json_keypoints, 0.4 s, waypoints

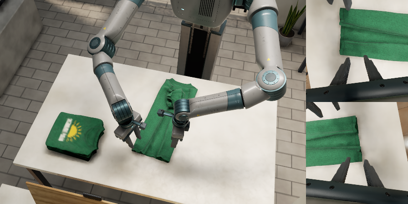R 705 -75 82, -3 15 -99, 97 -24 -7, 44. L 636 91 91, 4 -7 -100, -97 -25 -2, 44. Base. Camera 1282 241 1405, -51 -20 -84, -37 93 0
{"right": {"points": [708.6, -93.7, 200.9, 673.4, -67.5, 84.7, 735.6, -82.9, 80.2]}, "left": {"points": [631.5, 99.3, 211.1, 605.1, 83.1, 90.8, 667.1, 99.2, 92.1]}, "base": [0.0, 0.0, 0.000]}

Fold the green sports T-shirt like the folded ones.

{"right": {"points": [706.7, -83.9, 184.6, 675.0, -68.6, 65.4, 739.3, -68.8, 65.7]}, "left": {"points": [705.8, 90.8, 182.0, 673.8, 76.9, 62.7, 737.9, 76.9, 62.8]}, "base": [0.1, 0.0, 0.000]}
